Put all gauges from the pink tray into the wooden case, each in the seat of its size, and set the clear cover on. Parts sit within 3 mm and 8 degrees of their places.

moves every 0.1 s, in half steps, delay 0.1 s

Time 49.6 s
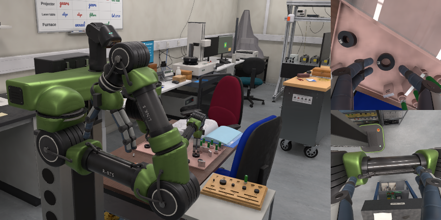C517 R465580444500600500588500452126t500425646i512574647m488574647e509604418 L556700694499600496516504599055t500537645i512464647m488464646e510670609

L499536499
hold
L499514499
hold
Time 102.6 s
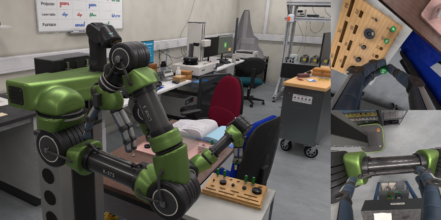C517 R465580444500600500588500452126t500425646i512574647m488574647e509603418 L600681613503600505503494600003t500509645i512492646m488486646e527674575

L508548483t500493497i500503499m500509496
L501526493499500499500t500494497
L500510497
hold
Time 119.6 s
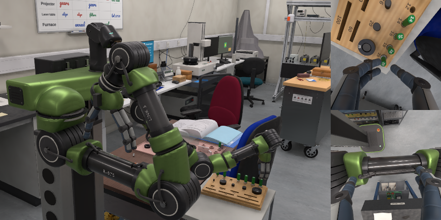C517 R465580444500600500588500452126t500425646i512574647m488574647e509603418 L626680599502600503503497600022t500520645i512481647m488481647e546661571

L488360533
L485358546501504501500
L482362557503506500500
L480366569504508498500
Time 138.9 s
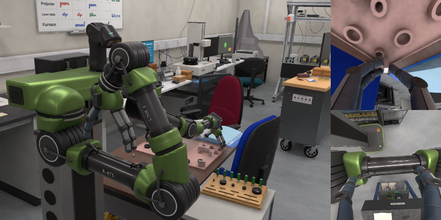C517 R465580444500600500588500452126t500425646i512574647m488574647e509604418 L600701722541590512480497598008t500513645i512487647m488489647e529639629

Lt500500501i500506500m500502500
Lt500498499i500502499m500503499
Lt500492496i500505497m500506497
Lt500489495i500505497m500507497
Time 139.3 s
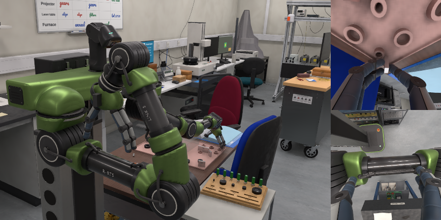C517 R465580444500600500588500452126t500425646i512574647m488574647e509604418 L599701722541590512480497598005t500512646i512489647m488490647e529639629

Lt500491496i500506497
Li500507497m500507497
L497494500
L497490500
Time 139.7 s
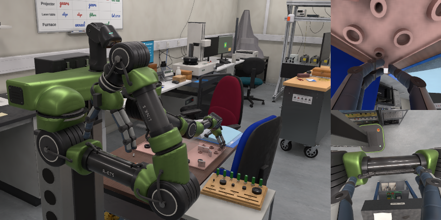C517 R465580444500600500588500452126t500425646i512574647m488574647e509604418 L599701722541591512480497598004t500511645i512489646m488490647e529639629

L497484500
L499478499
L499472499
L499470499
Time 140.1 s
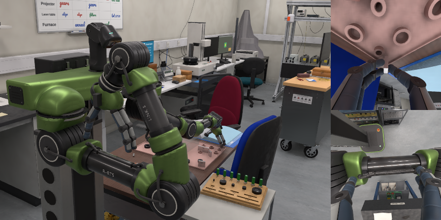C517 R465580444500600500588500452126t500425646i512574647m488574647e508604418 L600699722541590512480497598004t500511645i512489646m488490647e529640629

L497476497
hold
hold
hold
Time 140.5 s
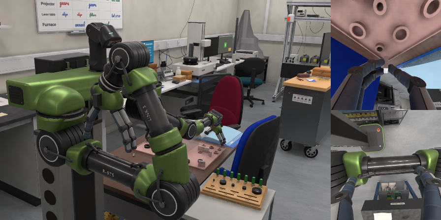C517 R465580444500600500588500452126t500425646i512574647m488574647e508604418 L599696722541591512480496598004t500511645i512489646m488490647e529640629

L497496500
hold
hold
L494478495
L490458488500498500500
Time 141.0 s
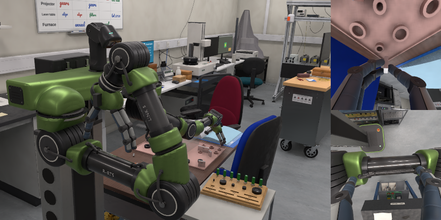C517 R465580444500600500588500452126t500425646i512574647m488574647e508604418 L599695722541590512480497598004t500511645i512489646m488490647e529640629

L481434474
L472420457
L461420442t500491497m500508497
L458428434t500490496i500508497m500509496
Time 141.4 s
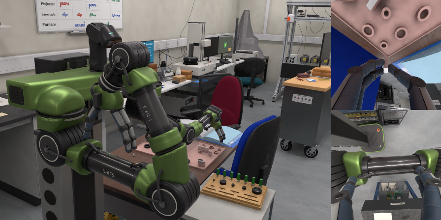C517 R465580444500600500588500452126t500425646i512574647m488574647e508604418 L596685717541590513479496598004t500511645i512489646m488490647e526648624

L461448436t500488495i500509497m500510496
L467468445499502499500i500510496m500511495
L477484463
L487494479
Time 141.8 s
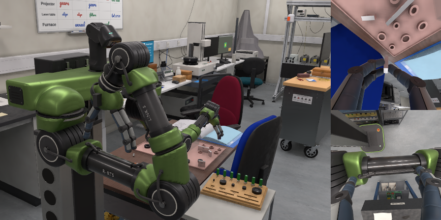C517 R465580444500600500588500452126t500425646i512574647m488574647e509604418 L591678708541590512479496598004t500511645i512489647m488491646e523656619

Lt500490496i500508497m500509497
Lt500492497i500507498m500507497
hold
Li500507497m500508497
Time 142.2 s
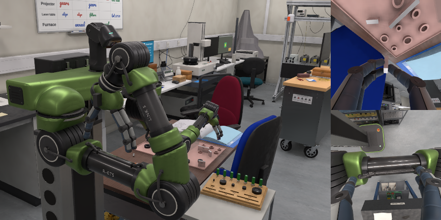C517 R465580444500600500588500452126t500425646i512574647m488574647e509604418 L590678707541590512479497598004t500511645i512489647m488490647e522657618

B499500500
B493500500
B481500500
B467500499
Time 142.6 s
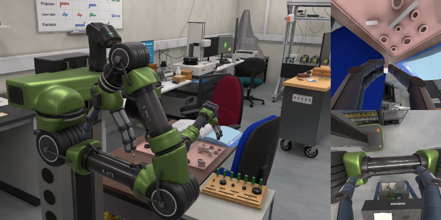C517 R463581445499600500588501452126t500425646i512574647m488574647e505603420 L588679708541590512479496598004t500511645i512489647m488490647e519657620

B455501499
B446501499
B441501499
B439501499
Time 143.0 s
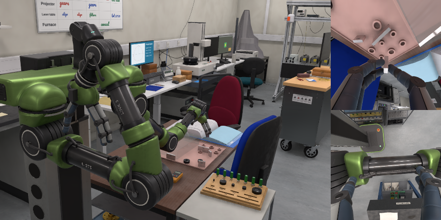C517 R442580457500600500588500452126t500425646i512574647m488574647e486603430 L568678720542590511480497598004t500511645i512489647m488490647e500657631

B440501499
B444501499
B452501499
B462500499
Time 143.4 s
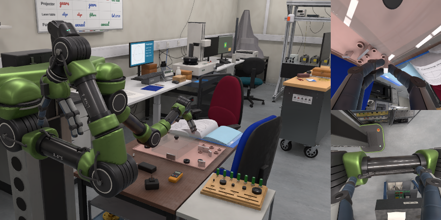C517 R420580469500600500587500451126t500425646i512574647m488574647e465604442 L548678731542590511480497598004t500511645i512489647m488490647e479657642

B475500499
B488500500
hold
hold
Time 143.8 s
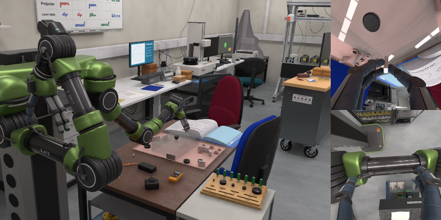C517 R414580472500600500587500451126t500425646i512574647m488574647e458604445 L542678734542590511480497598004t500511645i512489647m488490647e473657646

hold
hold
hold
L498488482500502500500
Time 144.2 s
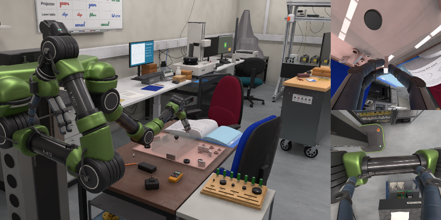C517 R415580472500600500587500451126t500425646i512574647m488574647e459603445 L542678734541590511480497598004t500511645i512489647m488490647e473657646

L504480460501506499500
L511478426501510499500
L513482400501516496500
L515490378500518497500
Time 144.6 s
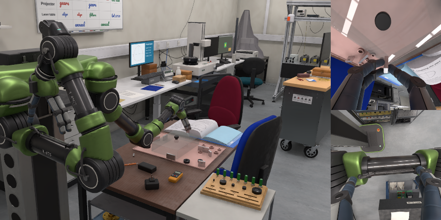C517 R415580471500600500587500451126t500425646i512574647m488574647e458604445 L544676723543590510486496599004t500511645i512489647m488490647e473661641

R496500499 L516494365500520494500t500490496m500509496
L519496359500522494500i500508497m500510496
L520498355500522494500t500488495i500510496m500511495
L520498355498522496500
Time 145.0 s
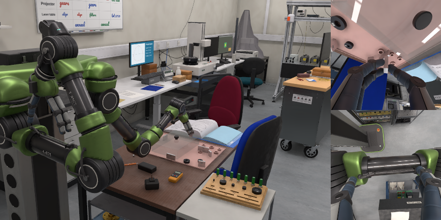C517 R415580471500600500587500451126t500425646i512574647m488574647e459604445 L548675701546589505497496600004t500511645i512489647m488490647e470670630

L519498354498522496500
L519498354498524496500
L519498354498524496500
L520498355498524496500
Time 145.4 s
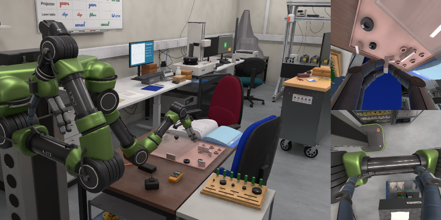C517 R415580471500600500587500451126t500425646i512574647m488574647e459604446 L551675681548588500507496600004t500511645i512489647m488491646e467676619

L519498356498522496500
L519498356498522496500
L517498355498522496500
L520496355500522494500
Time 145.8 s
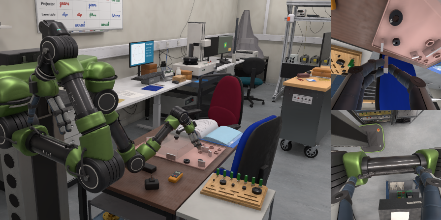C517 R415580471500600500587500451126t500425646i512574647m488574647e459604446 L555675658550587494519496598004t500511645i512489647m488491646e464679609

L520498355500522494500
L519498356498522496500t500492497i500507498m500508497
L519500356498522496500
L519506356498522496500i500507497
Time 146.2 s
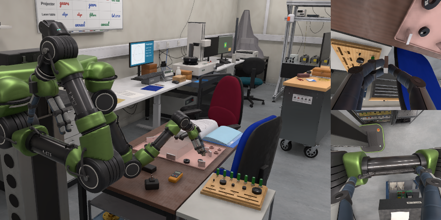C517 R415580471500600500587500451126t500425646i512574647m488574647e459604446 L559676635551585488530495595004t500511645i512489647m488490647e461682601

L519514356498522496500
L519526359497522494500
L518540366497522494500
L516556381498520496500t500491496i500508497m500509496
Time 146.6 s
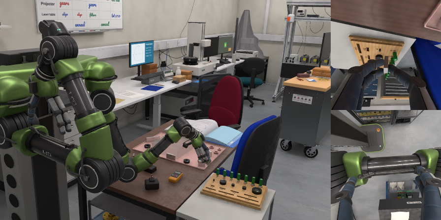C517 R415580471500600500587500451126t500425646i512574647m488574647e459604446 L563680610551584481542495591004t500511645i512489647m488490647e457683595

L512568399497516497500t500492497i500507498m500508497
L507572430499512499500
L504564457t500491496i500507497
L499544480499504499500m500509496
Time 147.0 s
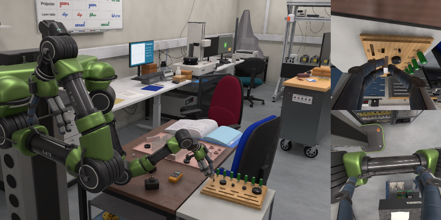C517 R415580471500600500587500451126t500425646i512574647m488574647e459604446 L564691599550584478548495588004t500511645i512489647m488490647e452685592

Lt500492497m500508497
L497508497
hold
hold
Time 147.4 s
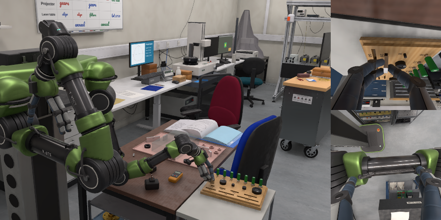C517 R415580471500600500587500451126t500425646i512574647m488574647e459604446 L564693598550583477548495588004t500511645i512489647m488490647e450685592

hold
hold
hold
L500498500
L501498501
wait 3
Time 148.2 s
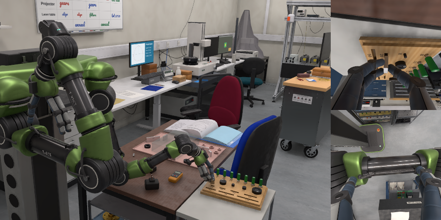C517 R415580471500600500587500451126t500425646i512574647m488574647e459604446 L565693598550583477548495588004t500511645i512489647m488490647e450685592

L497504500
L499512499
L499514499
L499512499
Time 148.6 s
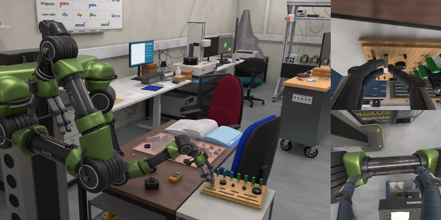C517 R415580471500600500587500451126t500425646i512574647m488574647e459604446 L565695598550583477548495588004t500511645i512489647m488490647e450685591

L497508497
L497504497499500501500
L497500500494502503500
L497500506492502506500
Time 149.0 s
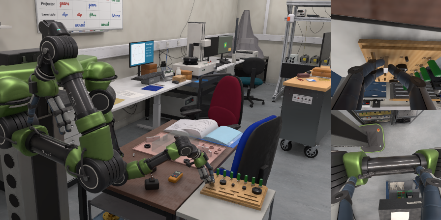C517 R415580471500600500587500451126t500425646i512574647m488574647e459604446 L565696598549583476549497587004t500511645i512489647m488490647e449685592

L500500506495502512500
L503502503501500517500
L506506500506500520500
L506510497509500522500
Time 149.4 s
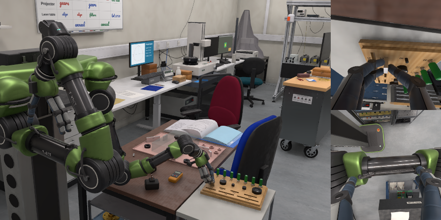C517 R415580471500600500587500451126t500425646i512574647m488574647e459604446 L565697598542587475549501587004t500511645i512489647m488490647e454684592

L504512496
L501510499505500510500
hold
hold
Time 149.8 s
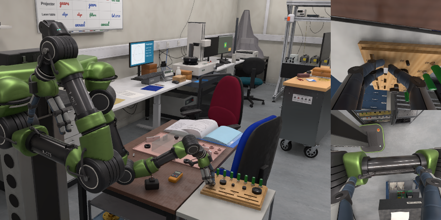C517 R415580471500600500587500451126t500425646i512574647m488574647e459603446 L566698598537590478549502587004t500511645i512489647m488490647e458684592

hold
Lt500491496m500509496
Lt500489495i500508496m500510495
Lt500488495i500509496m500511495
Lt500491496i500507497m500508496
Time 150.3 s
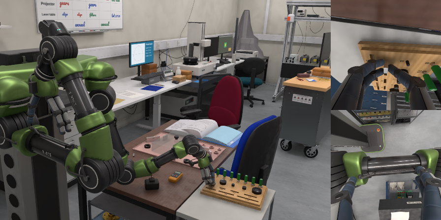C517 R415580471500600500587500451126t500425646i512574647m488574647e459604446 L566698598537590478549502587004t500511645i512489646m488491646e458683592

Lt500497499i500502499m500503499
Lt500501500i500499500m500499500
Lt500502500i500498500m500498500
Lt500503500i500496500m500497500
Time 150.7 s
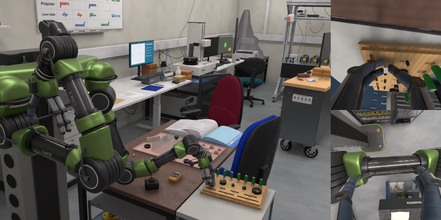C517 R415580471500600500587500451126t500425646i512574647m488574647e459604446 L566699598537590478549502587007t500513645i512488646m488489647e458684592

L499500499t500503500m500497500
Li500496501
Lt500501500
Li500496501
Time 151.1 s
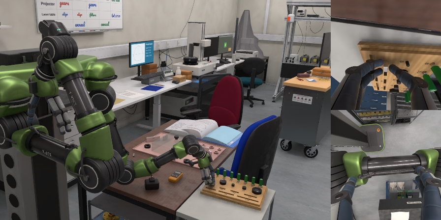C517 R415580471500600500587500451126t500425646i512574647m488574647e459604446 L566699598537590478549502587012t500516645i512486646m488486647e458684592

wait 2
Li500496502
L499496501
L497478503
L496454507
L490428529501498501500i500500499m500499500
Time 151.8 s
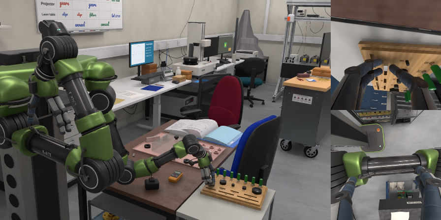C517 R415580471500600500587500451126t500425646i512574647m488574647e459604446 L565696598537590478549502587014t500516645i512482648m488486647e459683592

L482414552502496504500i500502499
L473418582503496508500m500499500
L467426603505494510500t500505500i500497500m500495500
L460442619506494511500t500513500i500489500m500487500
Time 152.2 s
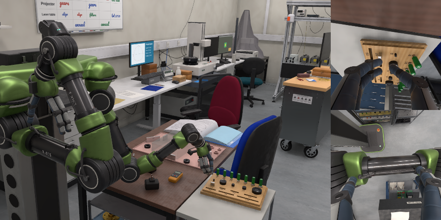C517 R415580471500600500587500451126t500425646i512574647m488574647e459604446 L562684609534592480547502588016t500517645i512483647m488484647e464681595

L458456627506492511500i500489500
L455470633505492513500t500508500
L455482636505492513500i500496500
L455490636506492514500
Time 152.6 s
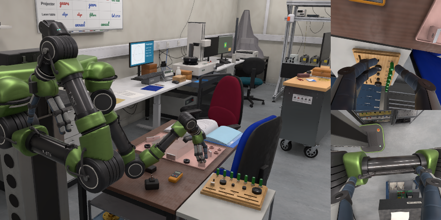C517 R415580471500600500587500451126t500425646i512574647m488574647e459604446 L556678629529594483543503590038t500528646i512473647m488473647e468679602

L455494636506492514500m500499500
L455496636506490514500
L454498638506490514500
L454498638505490513500
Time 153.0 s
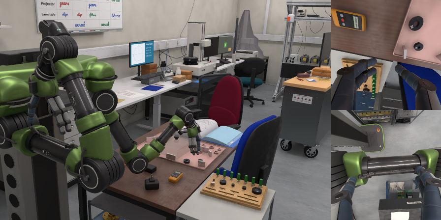C517 R415580471500600500587500451126t500425646i512574647m488574647e459604446 L549678651523597487539503592039t500529646i512472647m488472647e469677610

L454498638505492513500
L454498638505492513500
L455496636506492514500
L455498636506492514500
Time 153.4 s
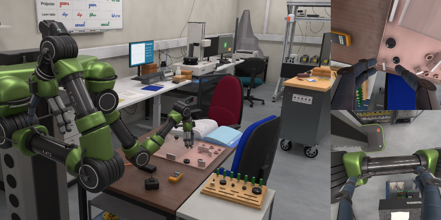C517 R415580471500600500587500451126t500425646i512574647m488574647e459604446 L541678676515598490534504594040t500529646i512472647m488472647e471673620

L455496636506492514500
L454498638505492513500
L454496638505490513500
L454498638505490513500
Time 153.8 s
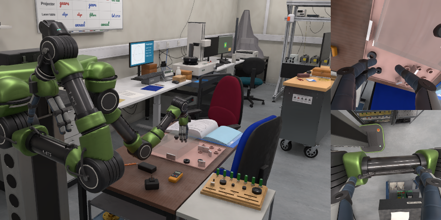C517 R415580471500600500587500451126t500425646i512574647m488574647e459604445 L534678697508599493529505596040t500529646i512472647m488472647e472668631

L455498636503490514500
L457500629505492513500
L460504619503494511500
L468514593503494508500
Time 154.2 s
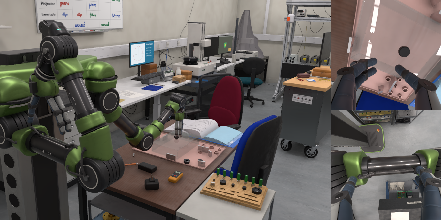C517 R415580471500600500587500451126t500425646i512574647m488574647e458604445 L528679715502600494525505597040t500529646i512472647m488472647e474660642

L477520566503496506500
L486518536
hold
hold
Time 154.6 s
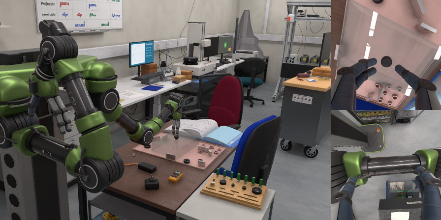C517 R415580471500600500587500451126t500425646i512574647m488574647e458604445 L526681724499600495523505597040t500529646i512472647m488472647e473657646

hold
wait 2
L497502497
L498510496
L498520496501500501500
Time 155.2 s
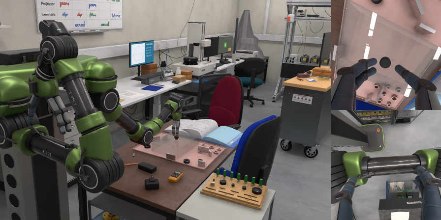C517 R415580471500600500587500451126t500425646i512574647m488574647e458604445 L525682724499600495523505597040t500529646i512472647m488472647e473658645

L499530499
L499534499
L499534499
L499524499
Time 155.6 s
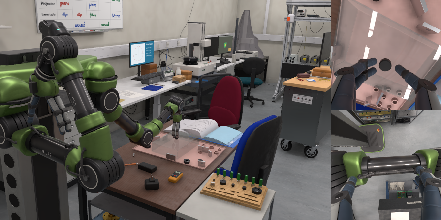C517 R415580471500600500587500451126t500425646i512574647m488574647e458604445 L525687724499600496523505597040t500529646i512472647m488472647e473659644

hold
hold
Lt500496500i500505500m500504500
Lt500495500m500505500
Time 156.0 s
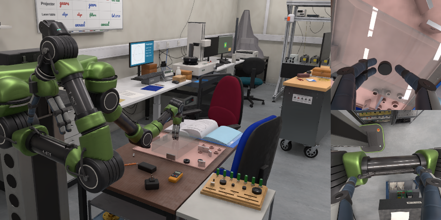C517 R415580471500600500587500451126t500425646i512574647m488574647e458604445 L526689724499600496523504597039t500529646i512472647m488472647e472659644

Lt500495500i500505500m500505500
Lt500495500i500505500m500505500
Lt500495500i500505500m500505500
Lt500495500i500505500m500505500
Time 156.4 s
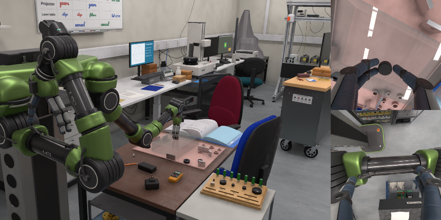C517 R415580471500600500587500451126t500425646i512574647m488574647e458604445 L526689724499600496523504597027t500522646i512479647m488478647e472659644

Lt500499500i500505500m500505500
Lt500495498i500504498m500504498
Lt500485494i500511496m500511496
Lt500476489i500518493m500518493
Lt500474487i500520492m500520492
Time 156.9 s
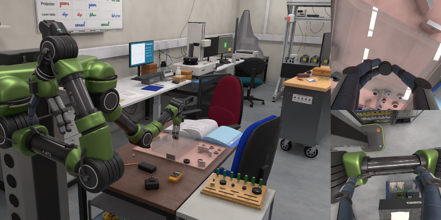C517 R415580472500600500587500451126t500425646i512574647m488574647e458604445 L526689724499600496523505597020t500519645i512482646m488481646e472659644

L496494499t500475488
L496490499
L497486500
L499482499t500476489
L499484499
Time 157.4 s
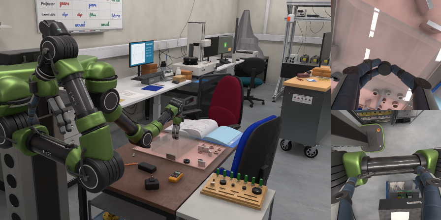C517 R415580471500600500587500451126t500425646i512574647m488574647e458604445 L525689724499600496523505597020t500518644i512482646m488481646e472659644

L499488499
L497488500
hold
L497492500
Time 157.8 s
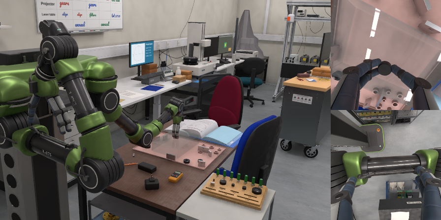C517 R415580471500600500587500451126t500425646i512574647m488574647e458604445 L525687724499600496523504597020t500518644i512482646m488481646e472659644

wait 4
L497494497
hold
hold
hold
L514496505497498500500
L530498512497494500500
L540496516497494500500
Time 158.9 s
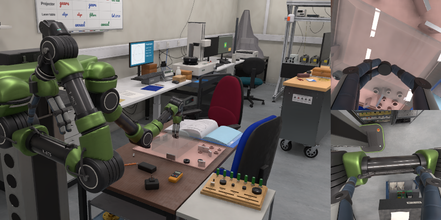C517 R415580471500600500587500451126t500425646i512574647m488574647e458604445 L526687724499600495523505597020t500518644i512482646m488481646e474657645

L540498516497494500500
L529500510
L516504507
L504504501500498500500
